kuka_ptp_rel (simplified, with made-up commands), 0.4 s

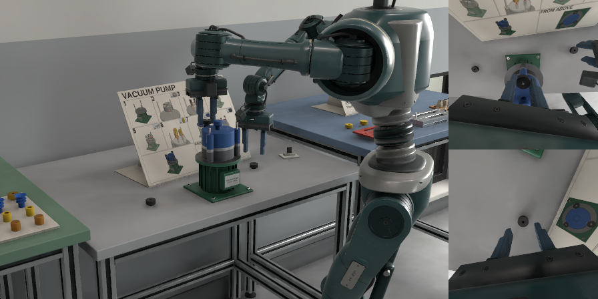R joints 89 39 -120 104 -99 61 -24, 420 -179 64, 0 0 -100, 100 3 0, 46. L joints 93 12 -99 78 -85 82 20, 498 12 202, 0 0 -100, -71 -70 0, 27. Torso joints 460. Base. Camera -211 1540 655, 37 -87 -31, -92 -39 0

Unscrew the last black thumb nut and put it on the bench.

R: PTP_REL {A1 -0.02, A2 -0.03, A3 0.01, A4 -0.07, A5 0.03, A6 0.00, A7 -0.04}
L: PTP_REL {A1 -0.01, A2 0.01, A3 0.00, A4 0.17, A5 -0.05, A6 -0.05, A7 0.30}
L: GRIP(41.7)
